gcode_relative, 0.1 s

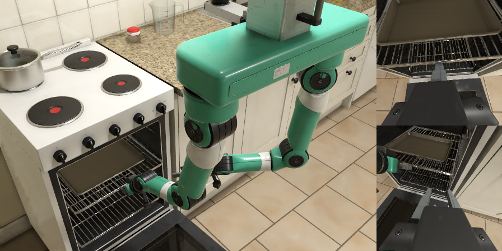R 341 45 626, 78 22 -59, 27 -96 0, 40. L 457 235 551, 70 6 -71, 8 -100 -1, 0. Base. Camera -531 674 1643, 64 -49 -59, -61 -79 0

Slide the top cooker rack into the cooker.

T2 G91 G1 X9.3 Y0.8 Z-0.1 A0.0 B-0.1 C0.0 S0.0
